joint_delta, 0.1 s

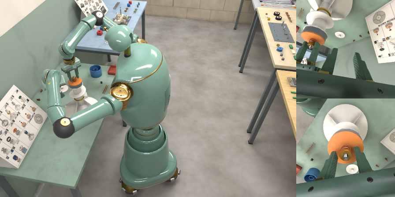R joints 138 8 -115 94 151 -85 131, 462 1 1016, 0 0 -100, 57 82 0, 38. L joints 114 62 -82 122 120 -74 29, 493 162 1073, 37 -52 -77, 81 58 0, 36. Torso joints 248. Base. Camera -220 1118 1992, 13 -72 -69, -98 -19 0

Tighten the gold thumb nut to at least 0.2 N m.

R499500501499502497497505 L500500500500500500499500 B500500500
